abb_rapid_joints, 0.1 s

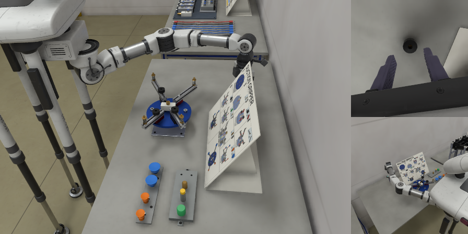R joints -32 97 90 57 84 94 139, 900 38 71, 0 0 -100, 27 -96 0, 48. Torso joints 593. Base. Camera 661 -1060 820, -5 77 -63, 100 2 -5
MoveAbsJ [-32.1,97.1,90.2,57.3,83.8,93.9,138.9], vmax, fine, tool0;
g_MoveTo 48.1;
Set_torso [593.1];
Set_base [0.0,0.0,0.0];

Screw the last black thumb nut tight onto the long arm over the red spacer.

MoveAbsJ [-32.4,96.6,90.5,58.0,84.1,93.2,138.6], vmax, fine, tool0;
Set_base [0.1,0.1,0.0];
